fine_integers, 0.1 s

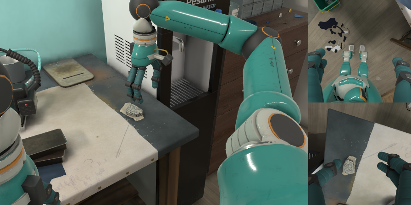R 308 -564 146, -1 -2 -100, 44 90 -2, 70, tips 0 -44 145, 12 43 146, -12 43 146. L 370 -35 220, 0 0 -100, 0 -100 0, 126, tips 0 75 145, 12 -74 147, -12 -74 147. Camera 188 153 580, 11 -83 -55, -99 -14 0
30781,-56409,14636,-7089,-30591,317,7013,0,-4421,14525,1152,4306,14617,-1151,4297,14617,37019,-3479,22022,31411,14,6,12610,0,7514,14545,1151,-7403,14656,-1151,-7403,14656

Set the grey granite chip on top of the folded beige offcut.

done
